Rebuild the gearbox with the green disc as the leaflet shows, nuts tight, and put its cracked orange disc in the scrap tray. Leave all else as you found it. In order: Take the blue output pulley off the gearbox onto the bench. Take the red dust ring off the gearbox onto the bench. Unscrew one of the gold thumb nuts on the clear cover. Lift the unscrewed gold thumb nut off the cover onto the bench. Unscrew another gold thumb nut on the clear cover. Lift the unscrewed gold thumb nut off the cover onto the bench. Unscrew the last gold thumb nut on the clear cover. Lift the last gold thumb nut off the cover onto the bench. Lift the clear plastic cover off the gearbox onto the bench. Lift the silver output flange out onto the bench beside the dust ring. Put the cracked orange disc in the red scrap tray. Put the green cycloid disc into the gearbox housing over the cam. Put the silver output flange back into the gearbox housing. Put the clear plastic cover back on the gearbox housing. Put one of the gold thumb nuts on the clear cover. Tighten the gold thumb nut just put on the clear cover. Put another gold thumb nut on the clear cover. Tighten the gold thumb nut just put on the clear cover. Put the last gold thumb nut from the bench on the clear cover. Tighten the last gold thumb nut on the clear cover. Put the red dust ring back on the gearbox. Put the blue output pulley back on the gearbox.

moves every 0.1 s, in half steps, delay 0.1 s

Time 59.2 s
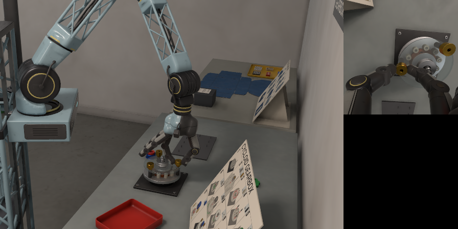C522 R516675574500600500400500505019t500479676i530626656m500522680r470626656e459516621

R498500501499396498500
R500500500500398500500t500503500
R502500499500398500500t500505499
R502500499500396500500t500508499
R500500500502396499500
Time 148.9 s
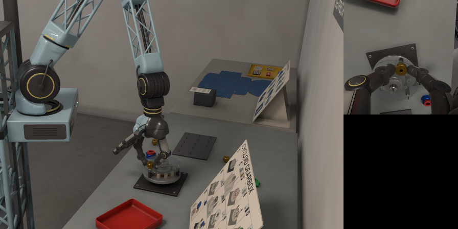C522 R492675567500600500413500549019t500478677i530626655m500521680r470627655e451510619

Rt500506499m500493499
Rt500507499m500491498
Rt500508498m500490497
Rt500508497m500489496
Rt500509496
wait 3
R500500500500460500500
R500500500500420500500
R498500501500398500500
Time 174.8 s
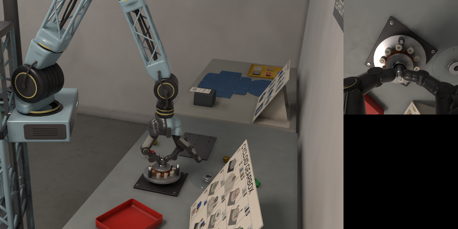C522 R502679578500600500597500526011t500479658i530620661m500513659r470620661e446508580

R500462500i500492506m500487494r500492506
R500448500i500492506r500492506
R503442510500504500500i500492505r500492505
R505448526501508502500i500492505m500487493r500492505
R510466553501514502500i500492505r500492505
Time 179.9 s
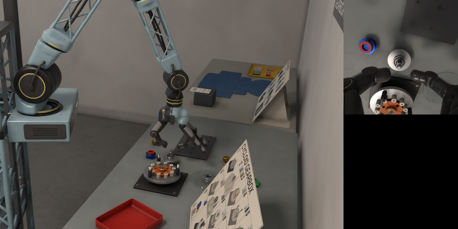C522 R509680611500600500600500493035t500470658i530624657m500528660r470622659e453510599

R481468416500474500500
R479474400501468502500
R477484394501466502500
R477488392500466500500
R480502406498470501500e482500443
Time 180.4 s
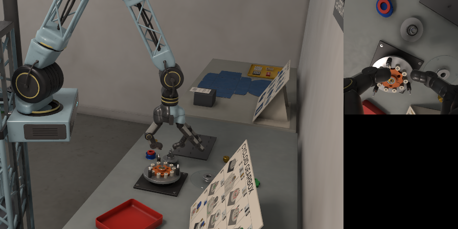C522 R504674587500600501598500520035t500470658i530624657m500528660r470622659e443506584

R485518431498478501500
R493538460498488501500
R498552484
R499552498
R499542502500500500500
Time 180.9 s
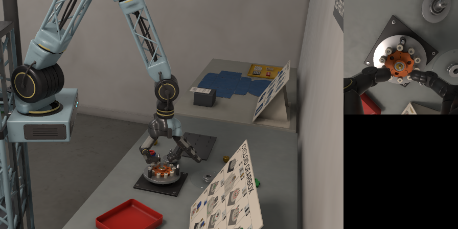C522 R502684578500600500595500531035t500470658i530624657m500528660r470622659e449511577

R498526501
hold
hold
hold
hold
R501500498t500503500m500497500r500502498
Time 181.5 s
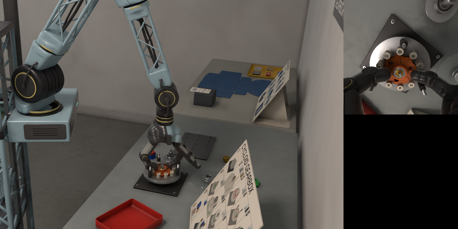C522 R502686578500600500595500531035t500470658i530624657m500528660r470622659e452512576

R501500496t500505500m500495500
hold
Rt500504500m500495500r500503497
Rt500503500m500495500
Rt500503500m500495500
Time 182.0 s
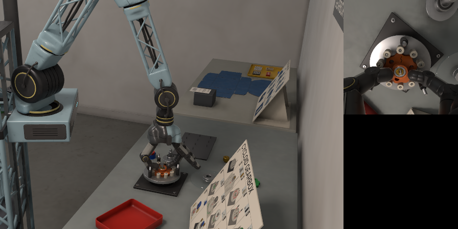C522 R502686577500600500595500531024t500475658i530624657m500522660r470621660e452512576

Rt500503499m500495500
Rt500501498i500498502m500495498r500502498
Ri500496504r500501499
Rt500502498i500494505r500500499
Rt500505498i500496503m500494497r500500499
Ri500498502m500493497r500501499
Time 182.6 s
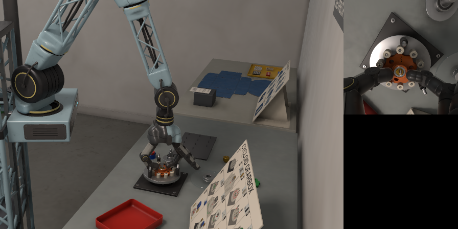C522 R502686577500600500595500531023t500474658i530619662m500520660r470617664e452512576

Rt500506498i500496503r500502498
Ri500495504m500492497r500502498
Rt500507497i500496503m500491496r500502498
Ri500496502m500490496r500503498
Rt500508497i500497502m500489495
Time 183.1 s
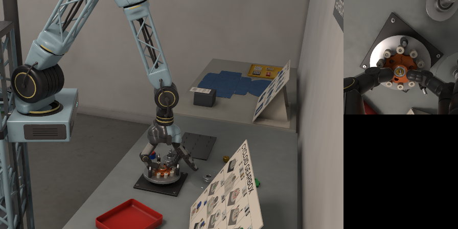C522 R502686577500600500595500531022t500475658i530614666m500520660r470613667e452512576

R500500500i500496503m500488495r500503497
R500498500t500508496i500496503m500487494r500501499
R500496500
R500494500t500509495m500486493r500502499
R500488500t500510495i500497501m500485492
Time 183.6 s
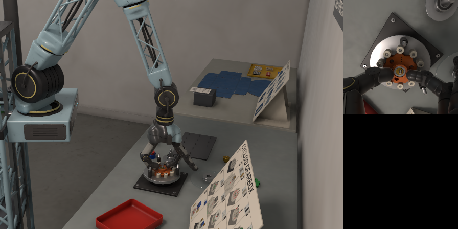C522 R502685577500600500595500531022t500475658i530609669m500520660r470612668e452512576

R500476500
R500460500t500511495i500496502m500483492r500499500
R498442501
R494440487500496500500t500512494i500496502m500482491r500496502
R488452464500492500500i500497502m500482490r500493504
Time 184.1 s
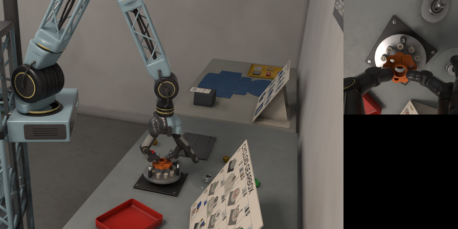C522 R502675577501600500595500532022t500475659i530604671m500520660r470611667e442506578

R477474432501486502500t500513493i500497502m500481489r500492505
R468492407501480502500i500497502m500480489r500492505
R461504390501476502500t500514492i500497502m500479488r500492504
R460510386500474500500i500497502
R460512386500474500500t500515492i500497502m500478487r500495502
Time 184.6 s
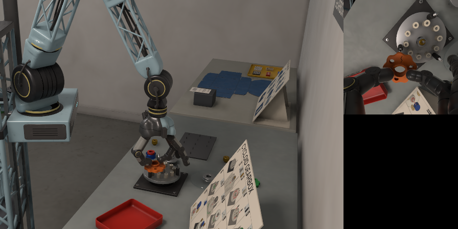C522 R493673551500600501587500550022t500475659i530600674m500520660r470599674e433505566

R461510388498474501500
R458510387498476501500i500498501m500477486r500497502
R460512386498476501500
R461514388500476500500
R462518392498476501500
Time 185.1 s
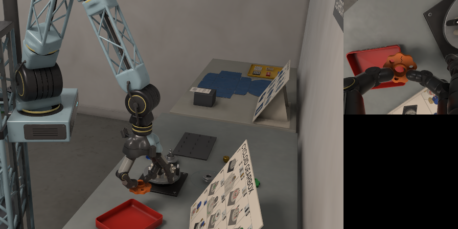C522 R484676526500600501575500566022t500475659i530597676m500520660r470596676e427509551

R467522412498480501500t500515491i500498500r500499500
R477528440498486501500
R489524468498492501500
R496512487
hold
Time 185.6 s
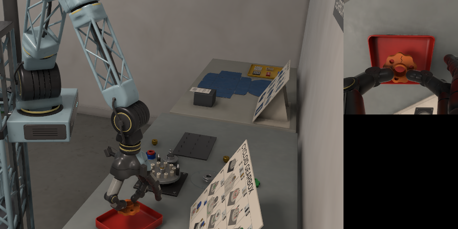C522 R479681511499600500567500574022t500475659i530595676m500520660r470595676e425514540

hold
R501500502
hold
hold
R502520499500496500500
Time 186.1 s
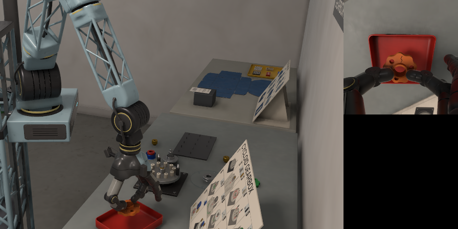C522 R479681511499600500567501574022t500475659i530595676m500520660r470595676e426513541

R504542501500492500500
R504560501
R504560499499496498500
R500550500
R500536500
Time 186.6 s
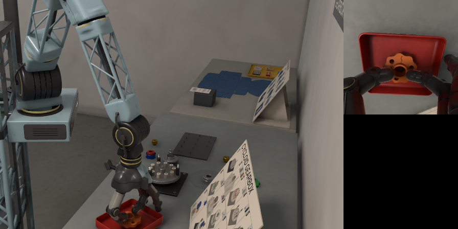C522 R480694511500600500564500577022t500475659i530595676m500520660r470595676e433521534

R501518502
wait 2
Rt500508496m500488494
Rt500501500m500499500
Rt500499500m500501500
hold
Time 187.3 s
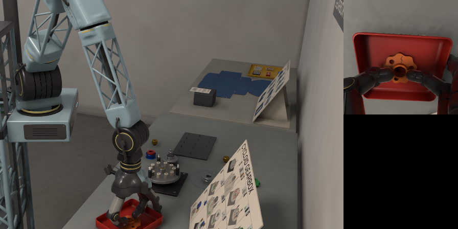C522 R480695511500600499564500577023t500474658i530595676m500520660r470595676e435522534

Rt500498500
Rm500502501
Rt500494501i500502499m500506501r500502499
R500502500t500493500i500514493m500509500r500514492
Ri500520489m500507500r500521488
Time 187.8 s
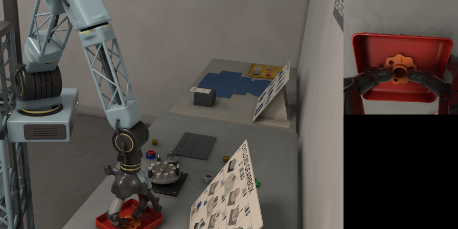C522 R480696511500600500564500577030t500471658i530596675m500524660r470596675e435522533

Rt500499500m500503500r500520488
Rt500502500i500515489r500516489
Ri500511491m500499500r500510492
hold
Ri500505496
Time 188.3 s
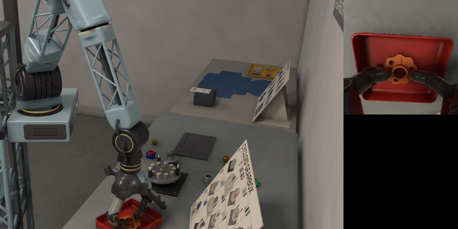C522 R480696511500600500564500577036t500469658i530622659m500528660r470623659e435522533

Rr500502498
hold
R500490500
R500470500
R503452503
R509440510
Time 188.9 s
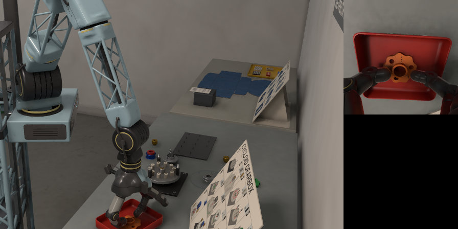C522 R480692511500600499564500577035t500469658i530625657m500528660r470625657e432519536

R531446529e481472528
R556460553e507482533
R578480574
R589494581
R589500581502502501500
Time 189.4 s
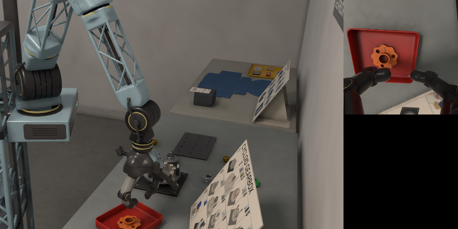C522 R492682523500600499564500577035t500469658i530625657m500528660r470625657e436515545

R590504579502504499500
R592504578500506500500
R592504578500508500500
R595504573500512500500
R596504569501514498500
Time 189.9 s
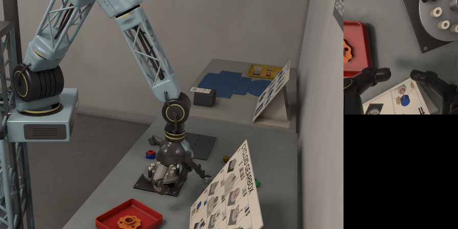C522 R515683543499600500568501574035t500469658i530625657m500528660r470625657e452519554

R598504569499518498500
R600502568499520498500
R601504566500522500500
R604504561502524499500
R604504561499528498500
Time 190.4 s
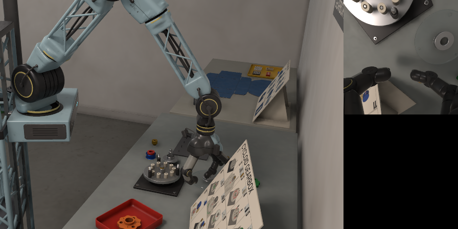C522 R540684559499600500579501561035t500469658i530625657m500528660r470625657e468527564

R605504558499530498500
R605504558499532498500
R606504554499532498500
R604502554499532498500
R602502555499532498500
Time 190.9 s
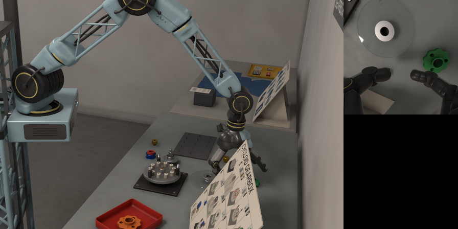C522 R567685574499600500593501537035t500469658i530625657m500528660r470625657e483539576

R589504546499528498500
R567504533499520498500
R539500520499512498500
R517498508
hold
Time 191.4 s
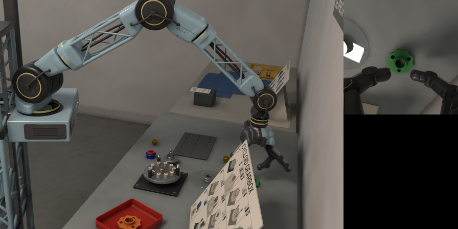C522 R584686583499600500598501518035t500469658i530625657m500528660r470625657e491548583

hold
hold
R495508497500486500500e499504482
R494520493500474500500e501510475
R493538491502476499500e509518479
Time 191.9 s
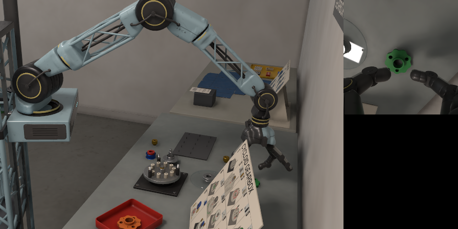C522 R584687583500600500597500525035t500469658i530625657m500528660r470625657e491549580

R497548497502484499500e514524490
R498544501e513524494
R499534498
R499516498
hold
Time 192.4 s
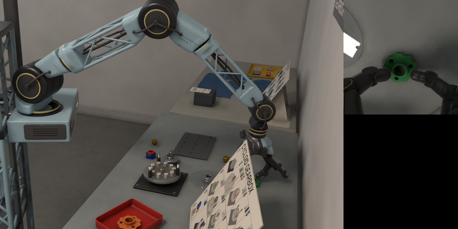C522 R583696582500600500594500534035t500469658i530625657m500528660r470625657e494554578

hold
hold
Rt500503500m500496500
Rt500505500m500495500
Rm500495500
Rt500504500m500495500
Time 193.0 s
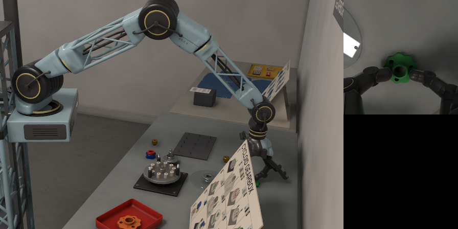C522 R583697582500600500594500534027t500473658i530625657m500523660r470625657e494554578

Rt500503500m500495500
Rt500498500m500499500
Rt500501498i500498501m500495497r500498502
Ri500497503r500496504
Rt500504498i500495504m500495498r500495505
Ri500494505r500494505
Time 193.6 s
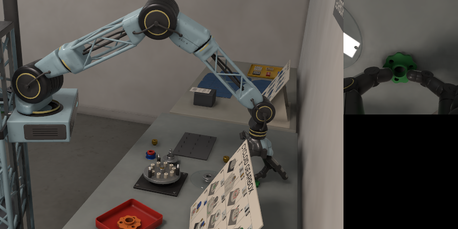C522 R583697582500600500594500534024t500473658i530623659m500521659r470622660e494554578

Ri500497503m500495499r500497502
Rt500505498i500501499m500494498r500499501
Rm500493498r500497502
Rt500506497i500502498m500492497r500495504
R500500500i500502498m500491497r500497502
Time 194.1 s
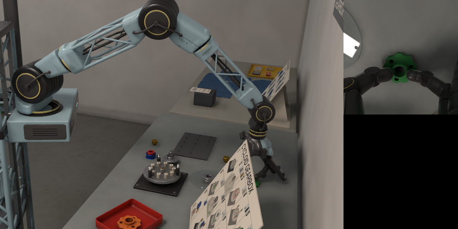C522 R583696582500600500594500534024t500474658i530614666m500521659r470615665e494553578

R500498500t500507497i500502498r500496502
R500496500t500508497i500503498m500490496r500497502
R498492501i500503498m500489495r500495503
R496478499t500509496m500487494r500496503
R487462499
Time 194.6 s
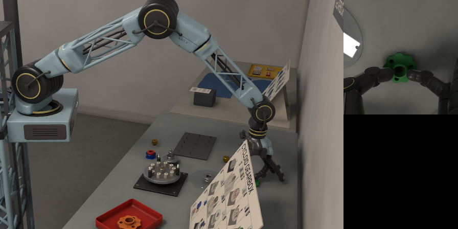C522 R583695582500600500594500534024t500474658i530615665m500521660r470610668e493552578

R460448497t500510495i500499500m500486493r500497502
R429444497i500499501m500485493r500497502
R405450495t500511495i500498502m500484493r500495503
R395460494500502500500i500494504m500483492r500494503
R388470493t500512494i500496503r500495503
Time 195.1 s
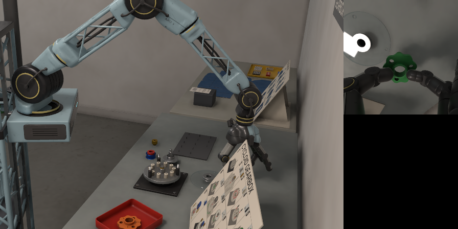C522 R565683581501600500594499534023t500474659i530612668m500521661r470605671e480535578

R388470493m500482491r500496502
R386470494m500481490
R389472495499502504500t500513493r500498501
R388472493m500480489r500498501
R388472493501502502500t500514492i500499500m500479488r500497501
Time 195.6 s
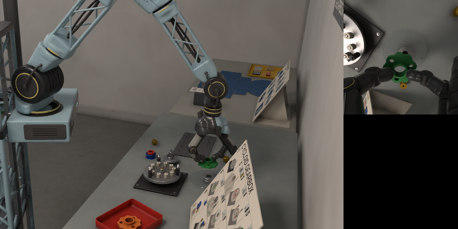C522 R537676579501600500595500532023t500474659i530610669m500521660r470600674e462518579

R388472492r500497501
R386474492t500515492i500499500m500478488
R386480494i500495503m500477487r500498501
R393492494501502504500i500492504r500498501
R418516496t500514492i500492505m500479488r500497502
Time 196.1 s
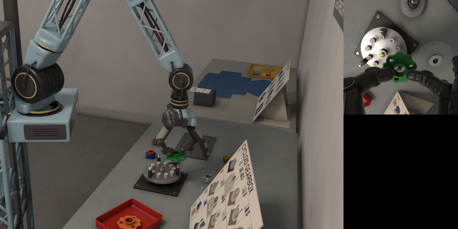C522 R509670578501600500595499531023t500474659i530605672m500521660r470596675e442506581

R449538497t500512494i500493503m500482491
R477550500t500511494i500494503m500483491r500498501
R492546500t500508496m500489495r500497501
R498528501i500495502m500488494r500499500
R502510499t500510495i500497501m500485493
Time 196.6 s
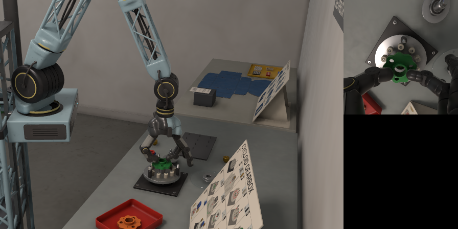C522 R502680577500600501595500531023t500474659i530596676m500521661r470593677e447509579

R500500500t500508496m500489495
hold
Rr500501500
R500502500
R502506499499498498500
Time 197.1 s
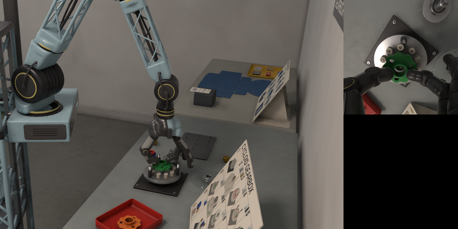C522 R502680577500600500595500531023t500474659i530594677m500521661r470594676e447509579

R502512499
R500520500500498500500
R500524500
R499526498
R499520498
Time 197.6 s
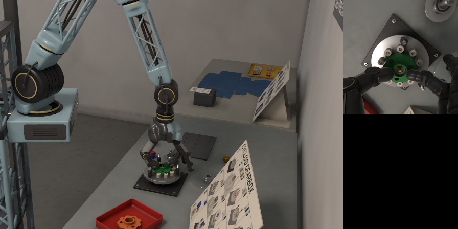C522 R502685577500600500595500532023t500474659i530594677m500521661r470594677e452512578

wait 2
Rt500507497m500491496
Rt500502499m500497499
Rt500499500m500501500
hold
Rt500499500
Rt500498500m500502500
Rt500496500m500504500
Rt500494500i500510495m500508500r500510495
